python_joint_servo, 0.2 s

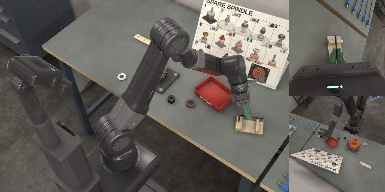R joints 19 44 90 -45 58 -113, 484 -337 51, -23 -55 -80, -78 -38 49, 4. Torso joints 421. Base. Camera -405 -671 1349, 43 45 -78, 64 -77 -9
arm.servo_j([0.335, 0.770, 1.571, -0.777, 1.012, -1.968])
arm.gripper.move(0.004)
torso.move(0.421)
base.move(0.000, 0.000, 0.000)

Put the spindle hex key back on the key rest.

arm.servo_j([0.336, 0.799, 1.583, -0.795, 0.984, -1.935])
arm.gripper.move(0.000)
